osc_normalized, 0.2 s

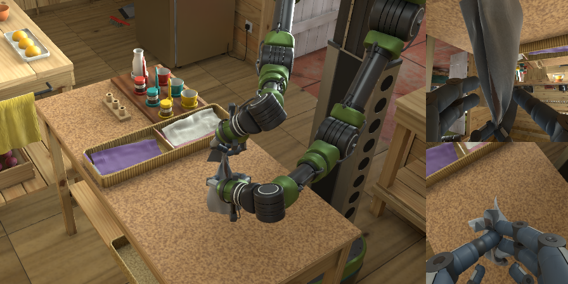R 580 129 293, -20 -43 -88, -90 44 -1, 0, tips 0 -6 142, 12 7 144, -12 7 144. L 613 179 235, -42 -78 -47, 85 -51 9, 39, tips 0 28 146, 12 -28 146, -12 -28 146. Base. Camera 1273 999 1183, -47 -63 -61, -82 57 3

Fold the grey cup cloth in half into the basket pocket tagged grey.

[-0.009, -0.013, -0.082, 0.000, 0.000, 0.000, 1.00, 0.000, 0.000, 0.000, 0.000, 0.000, 0.000, 0.000, 0.000, 0.000, -0.016, -0.027, -0.033, -0.004, -0.006, 0.006, 0.45, 0.000, 0.000, 0.000, 0.000, 0.009, -0.002, 0.000, 0.000, 0.000, 0.000, 0.000, 0.000]
